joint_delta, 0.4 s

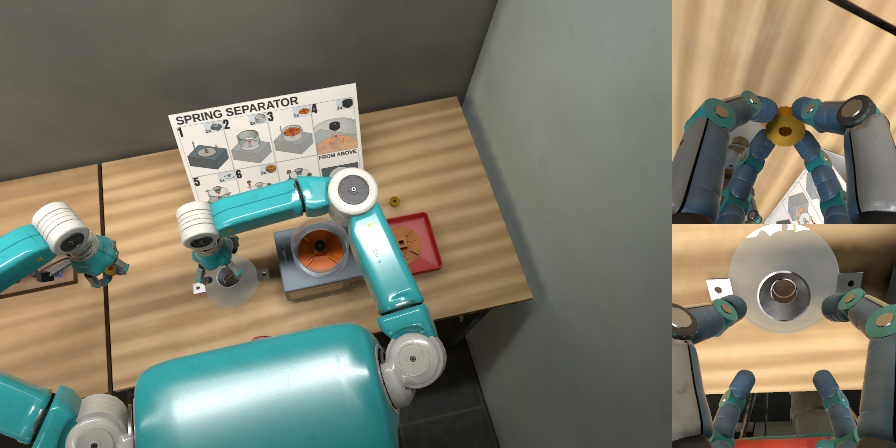R joints 102 17 -71 92 -82 91 53, 364 61 130, 0 0 -100, -74 -67 0, 68, tips 0 -40 123, 41 0 123, 0 41 123, -40 0 123. L joints 125 81 -104 122 -62 80 126, 374 274 200, 0 0 -100, 37 93 0, 20, tips 0 17 122, 15 0 122, 0 -17 122, -18 0 122. Torso joints 352. Base. Camera -77 -110 1246, 39 -8 -92, -21 -98 -1

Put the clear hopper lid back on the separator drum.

R463484464504459466480501t500500500i500500500m500501500r499500500 L500500500500500500500485t500484491i480496488m502524486r520495489 B500500500
